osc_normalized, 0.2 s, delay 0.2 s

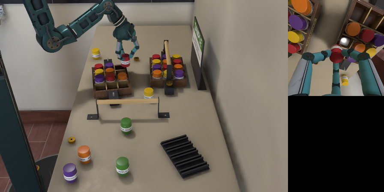R 442 12 951, 1 1 -100, -91 42 0, 31, tips 0 -23 152, 22 13 151, -21 12 152. Base. Camera -4 -1166 1632, 34 74 -59, 91 -42 -1

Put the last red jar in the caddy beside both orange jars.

[-0.047, -0.027, -0.018, -0.009, -0.009, -0.032, 0.78, 0.000, 0.000, 0.000, 0.000, 0.000, 0.000, 0.000, 0.000, 0.006, 0.000, 0.000, 0.000]
